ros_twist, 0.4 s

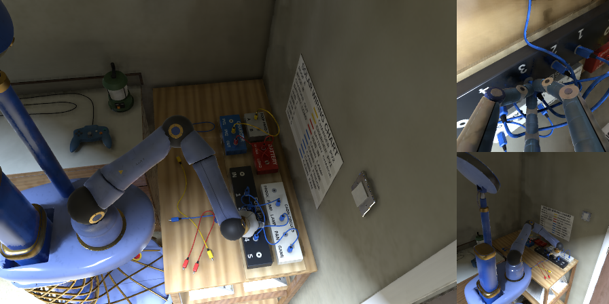R 567 -18 855, 38 40 -84, 65 52 55, 5, tips 0 -6 143, 12 1 145, -12 5 146. Base. Camera 350 -536 2098, 12 55 -83, 99 -15 4

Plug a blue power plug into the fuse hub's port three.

twist: {linear: {x: 0.001, y: 0.001, z: -0.014}, angular: {x: 0.02, y: 0.02, z: 0.00}}
gripper: {position: 0.008}
thumb: {thumb_x: 0.000, thumb_y: 0.000, thumb_z: 0.000}
index: {index_x: 0.000, index_y: 0.000, index_z: 0.000}
middle: {middle_x: 0.000, middle_y: 0.000, middle_z: 0.000}
cmd_vel: {linear: {x: 0.000, y: 0.000}, angular: {z: 0.000}}
